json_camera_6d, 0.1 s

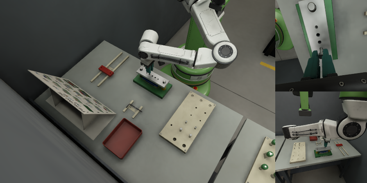R 68 -125 1087, 6 53 85, -61 69 -39, 12. Base. Camera 993, -6 -53 -85
{"arm": {"position": [0.068, -0.125, 1.087], "rotation": [0.790, 0.492, -0.364, -0.609, 0.691, -0.388], "gripper": 0.012}, "base": [0.000, 0.000, 0.000]}

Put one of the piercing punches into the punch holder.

{"arm": {"position": [0.069, -0.122, 1.092], "rotation": [0.791, 0.491, -0.364, -0.609, 0.691, -0.391], "gripper": 0.000}, "base": [0.000, 0.000, 0.000]}
